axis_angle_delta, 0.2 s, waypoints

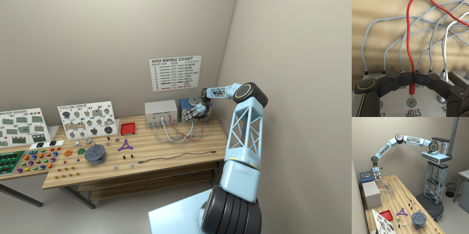R 833 -310 115, 4 14 -99, 15 98 14, 0, tips 0 -7 157, 30 126 156, 0 15 158, -30 127 155. Base. Camera 17 178 1075, 67 -22 -71, -31 -95 0

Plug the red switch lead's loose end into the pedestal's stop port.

position: 0.5 0.0 0.1; thumb: 0.0 0.3 -0.3; index: 0.0 -0.1 0.0; middle: 0.0 -0.5 -0.2; ring: 0.0 0.0 0.0
base: 0.0 0.0 0.0
